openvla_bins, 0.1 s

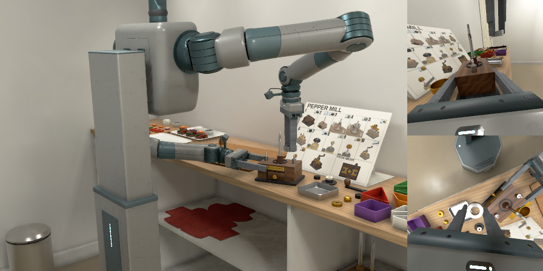R 318 39 1760, 3 97 22, -10 -22 97, 47. L 262 118 1935, 88 16 -45, -48 21 -85, 100. Base. Camera 607, -3 -97 -22

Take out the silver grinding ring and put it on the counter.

128 138 129 128 140 131 69 128 128 128 128 128 128 179 128 128 128
